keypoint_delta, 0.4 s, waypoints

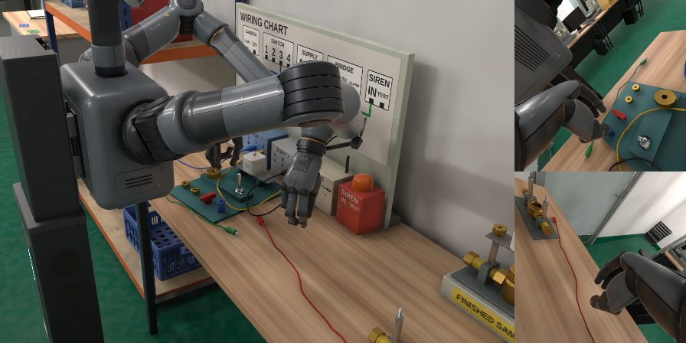R 112 602 983, 2 100 -1, -50 0 -87, 22, tips 17 27 124, 25 66 124, 6 66 124, -13 40 66. L -75 608 1265, -2 100 4, 98 1 22, 23, tips 17 -27 124, 25 -67 125, 6 -66 124, -13 -41 67. Base. Camera 747, 1 45 89, 100 -2 0

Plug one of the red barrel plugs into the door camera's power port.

R500513404511501482485500506t500500500i500500500m500500500r500500500 L592532421498499507502500493t499500500i500501500m500500500r500500500 B500500500
